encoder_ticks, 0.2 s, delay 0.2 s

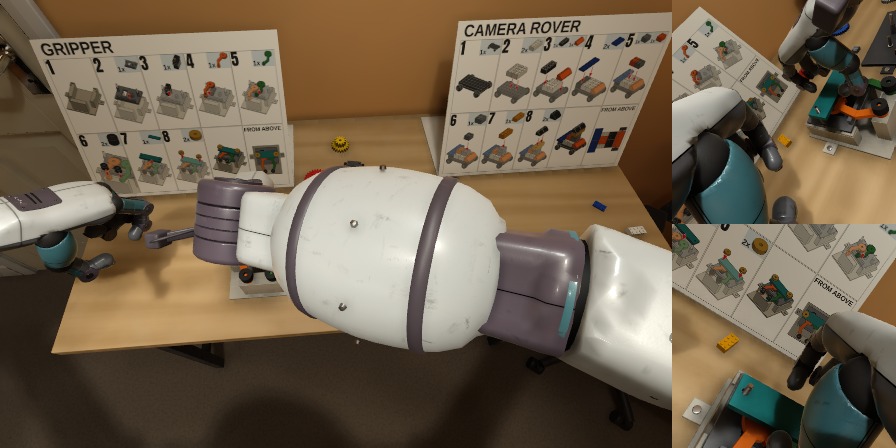R joints -29 138 62 118 64 -60 81, 740 -86 74, 0 2 -100, 100 9 0, 29, tips 24 23 135, 25 91 136, 9 54 83. L joints 143 54 -97 126 76 -63 47, 655 91 150, 1 0 -100, -85 52 -1, 16, tips 24 -32 133, 26 -84 135, 9 -54 93. Torso joints 287. Base. Camera 456 -234 601, 49 1 -87, 3 -100 0
1723,3622,2752,3387,2780,1366,2965,29,24,23,135,25,91,136,9,54,83,3680,2663,948,3487,2916,1336,2578,16,24,-32,133,26,-84,135,9,-54,93,287,0,0,2048

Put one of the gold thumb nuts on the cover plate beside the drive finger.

1753,3585,2767,3398,2823,1352,2917,38,21,19,143,22,99,146,9,55,92,3679,2662,948,3487,2915,1336,2580,16,24,-32,133,26,-83,135,9,-54,93,288,0,0,2048
